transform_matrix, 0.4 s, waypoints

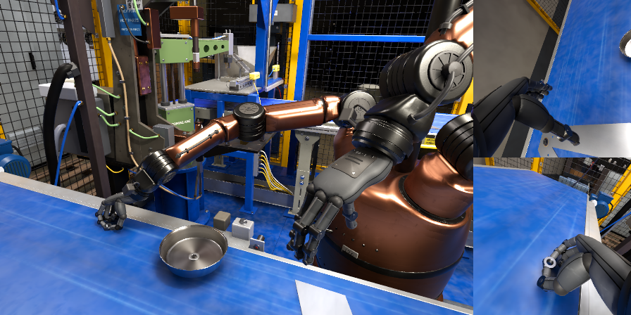R 780 -212 -1, 36 34 -87, 67 -74 0, 10, tips 15 23 91, 15 54 92, 5 37 62, -8 34 55. L 499 257 239, 0 0 -100, -99 -12 0, 81, tips 13 10 103, 18 -89 104, 3 -89 105, -11 -90 102. Camera 724 482 463, -37 -84 -38, -92 40 2
right matrix: 0.643 0.675 0.363 0.780 0.585 -0.738 0.336 -0.212 0.495 -0.004 -0.869 -0.001; gripper: 0.010; thumb: 0.015 0.023 0.091; index: 0.015 0.054 0.092; middle: 0.005 0.037 0.062; ring: -0.008 0.034 0.055
left matrix: 0.118 -0.993 0.002 0.499 -0.993 -0.118 0.001 0.257 0.000 -0.003 -1.000 0.239; gripper: 0.081; thumb: 0.013 0.010 0.103; index: 0.018 -0.089 0.104; middle: 0.003 -0.089 0.105; ring: -0.011 -0.090 0.102

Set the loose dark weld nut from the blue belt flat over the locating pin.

right matrix: 0.642 0.675 0.363 0.782 0.585 -0.738 0.336 -0.212 0.495 -0.003 -0.869 0.006; gripper: 0.006; thumb: 0.014 0.025 0.089; index: 0.015 0.050 0.090; middle: 0.005 0.037 0.059; ring: -0.008 0.034 0.052
left matrix: 0.118 -0.993 0.002 0.499 -0.993 -0.118 0.001 0.257 -0.001 -0.002 -1.000 0.239
